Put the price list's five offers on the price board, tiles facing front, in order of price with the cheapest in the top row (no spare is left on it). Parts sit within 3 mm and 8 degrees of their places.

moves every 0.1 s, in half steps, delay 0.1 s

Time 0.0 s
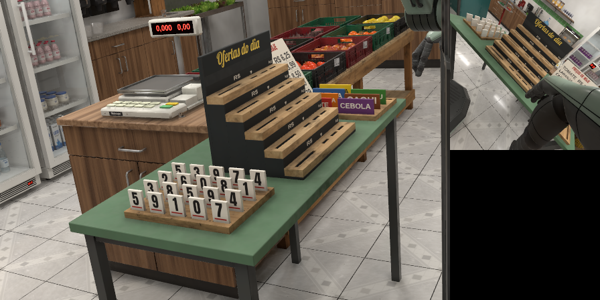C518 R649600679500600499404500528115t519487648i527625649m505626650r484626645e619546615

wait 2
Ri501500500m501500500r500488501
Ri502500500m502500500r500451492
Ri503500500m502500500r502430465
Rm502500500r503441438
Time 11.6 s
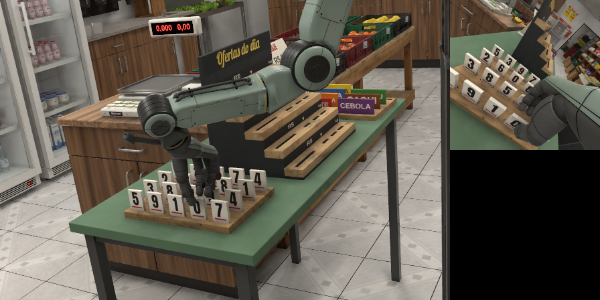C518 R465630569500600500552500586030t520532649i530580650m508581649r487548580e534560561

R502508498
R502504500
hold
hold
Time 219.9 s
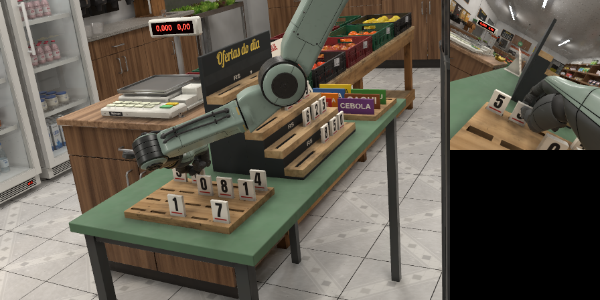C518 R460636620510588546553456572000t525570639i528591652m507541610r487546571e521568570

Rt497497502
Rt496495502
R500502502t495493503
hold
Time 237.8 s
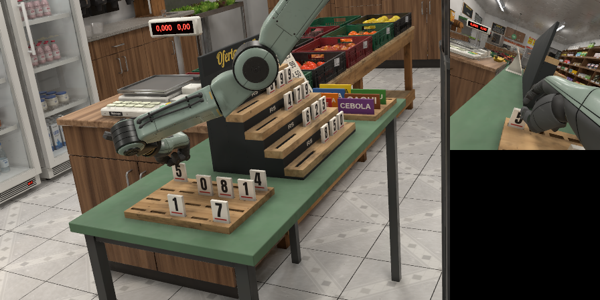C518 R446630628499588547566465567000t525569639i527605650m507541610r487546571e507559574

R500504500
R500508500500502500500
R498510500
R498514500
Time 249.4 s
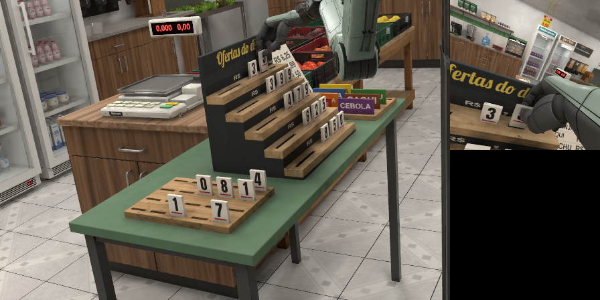C518 R524578715457590499435470570000t524565641i528587650m507540610r487546571e572571618

R500504498
R500504498
R500504500
R500504500
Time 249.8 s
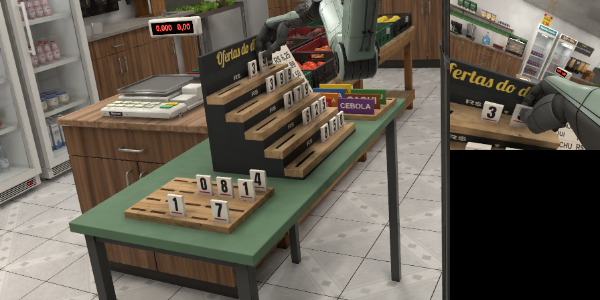C518 R524579715458591499435470570000t524565641i528587650m507540610r487546571e572571618

R500504500
hold
hold
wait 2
R500504500
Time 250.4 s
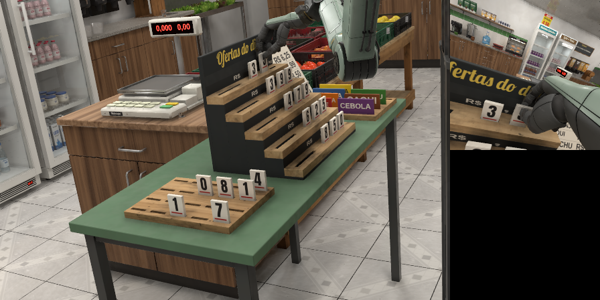C518 R524580715458591499435470570000t524565641i528587650m507540610r487546571e572572618

R498506500
R496508500
R496508502
R498508502
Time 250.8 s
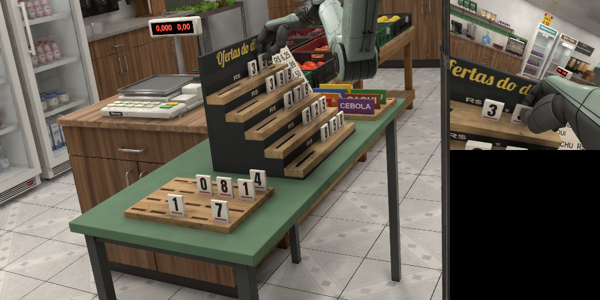C518 R523582715458591499435470570000t524565641i528587650m507540610r487546571e572572618

hold
R500502500
hold
hold
hold
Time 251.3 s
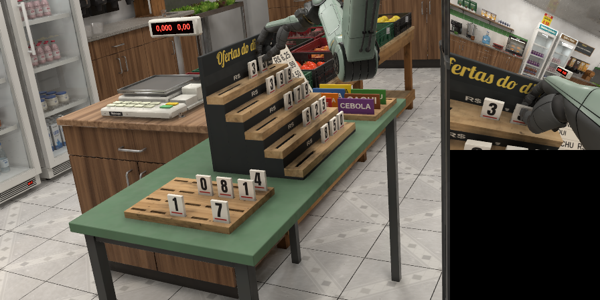C518 R523582716458591499435470570000t524565641i528587650m507540610r487546571e572572618

Rt495490504i500504500
hold
Rt495489504
Rt495489504i500504500
Rt495492503
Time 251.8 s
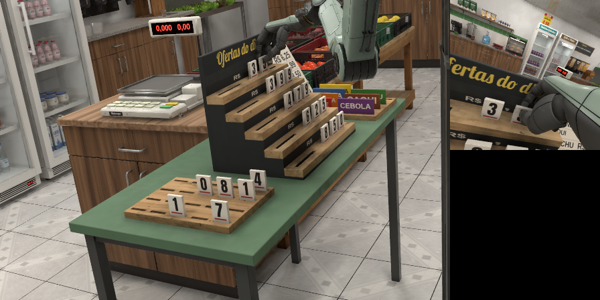C518 R523582716458591499435470570000t523560643i528590650m507540610r487546571e572572617

Rt496494502
Rt496495502
hold
R498500500
Ri500502500
Ri500501500
hold
Ri501500500
R500496500
R500492500
R500490500
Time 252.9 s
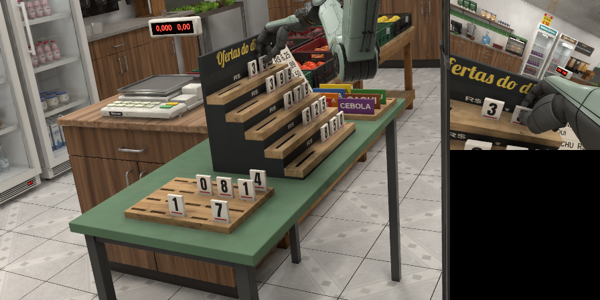C518 R523582716457590499435470570000t523559644i528589650m507540610r487546571e572572618

R500490498
R500488500i499500500
R500488500i499500500
R500488500i499501500
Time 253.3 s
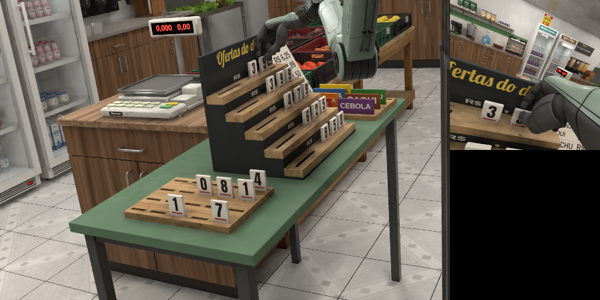C518 R523579716458591499435470570000t523559644i528589650m507540610r487546571e572571618

R500488500
R500488500
R502488498i500502500
R504488498i501503500
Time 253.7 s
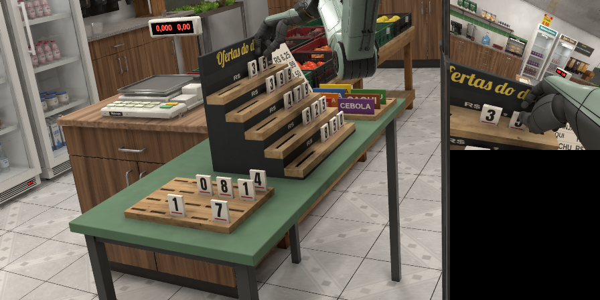C518 R523577715458591499435470570000t523559644i527590650m507540610r487546571e572571619

R504488498i500501500
R504488498
R506490497
R508492495
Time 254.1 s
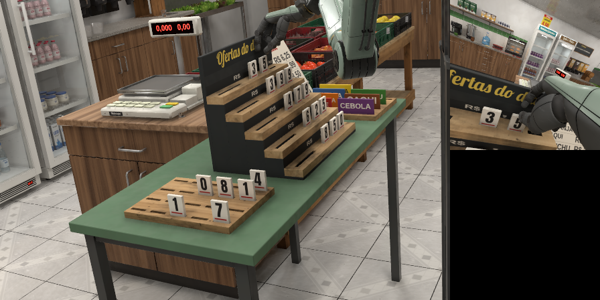C518 R524574715458591499435470570000t523559644i527592650m507540610r487546571e573571620

R508492495
R508494495
R508494495
R508494495
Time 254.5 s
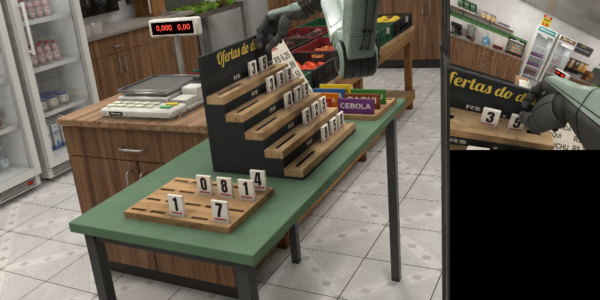C518 R526573714458591499435470570000t523559644i527591650m507540610r487546571e573571620

R506496495
hold
hold
R498500500
